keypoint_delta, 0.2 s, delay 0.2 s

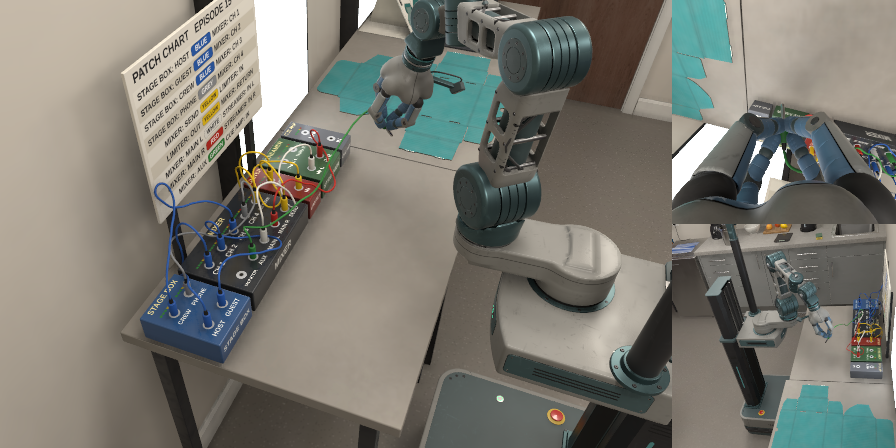R 122 707 1075, -24 95 21, -80 -7 -59, 7, tips 0 -8 157, 10 0 158, 0 18 156, -19 0 157. Base. Camera 1758, 1 68 73, 100 -2 0

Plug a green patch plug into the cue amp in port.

R496510512479495499490493508t500508496i487500493m500489495r510500496 B500500500
